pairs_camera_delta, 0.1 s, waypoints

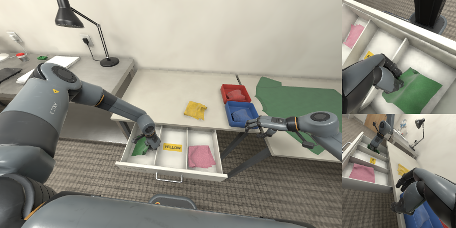R 422 94 593, -15 55 82, -81 -55 22, 42, tips 16 17 123, 26 76 125, 6 76 125, -13 40 67. L -142 199 728, -49 36 79, -76 -63 -18, 0, tips 17 -40 123, 24 -57 125, 6 -55 124, -14 -43 56. Base. Head 6 50. Camera 1424, 0 -64 -77

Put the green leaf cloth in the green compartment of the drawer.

R: position x=-1 y=-1 z=+0 rotation rx=+0.3 ry=+0.4 rz=+0.7 grip=-1 thumb thumb_x=+0 thumb_y=+1 thumb_z=+0 index index_x=+0 index_y=+0 index_z=+0 middle middle_x=+0 middle_y=+0 middle_z=+0 ring ring_x=+0 ring_y=+0 ring_z=-1 | L: position x=+0 y=+0 z=+0 rotation rx=-0.1 ry=+0.4 rz=-0.1 thumb thumb_x=+2 thumb_y=-14 thumb_z=-5 index index_x=-1 index_y=+8 index_z=-3 middle middle_x=+0 middle_y=+8 middle_z=-4 ring ring_x=+0 ring_y=+0 ring_z=+0 | base forward=+0 left=+0 turn_left=+0.0 | head pan=+0.3 tilt=+0.1
